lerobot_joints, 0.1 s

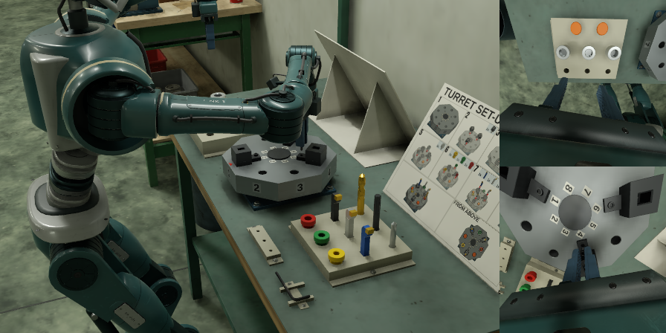R joints 83 19 -84 82 83 -93 -72, 505 -55 132, 0 0 -100, 71 70 0, 9. L joints 105 71 -83 106 100 -108 24, 405 360 282, 0 0 -100, -22 -98 0, 54. Torso joints 406. Base. Camera -49 -1308 798, 28 84 -47, 94 -34 -4
{"right_j1.pos": 83.0, "right_j2.pos": 19.0, "right_j3.pos": -83.6, "right_j4.pos": 81.7, "right_j5.pos": 82.8, "right_j6.pos": -93.0, "right_j7.pos": -72.4, "right_grip.pos": 8, "left_j1.pos": 104.5, "left_j2.pos": 70.9, "left_j3.pos": -83.3, "left_j4.pos": 106.0, "left_j5.pos": 100.5, "left_j6.pos": -108.0, "left_j7.pos": 24.4, "left_grip.pos": 49, "t1.pos": 405.6, "forward.pos": 0.0, "left.pos": 0.0, "turn_left.pos": 0.0}

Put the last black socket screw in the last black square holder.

{"right_j1.pos": 82.6, "right_j2.pos": 18.9, "right_j3.pos": -83.8, "right_j4.pos": 81.6, "right_j5.pos": 82.5, "right_j6.pos": -92.6, "right_j7.pos": -72.5, "right_grip.pos": 0, "left_j1.pos": 104.5, "left_j2.pos": 70.9, "left_j3.pos": -83.3, "left_j4.pos": 106.0, "left_j5.pos": 100.5, "left_j6.pos": -108.0, "left_j7.pos": 24.4, "left_grip.pos": 49, "t1.pos": 405.6, "forward.pos": -0.2, "left.pos": 0.0, "turn_left.pos": 0.0}
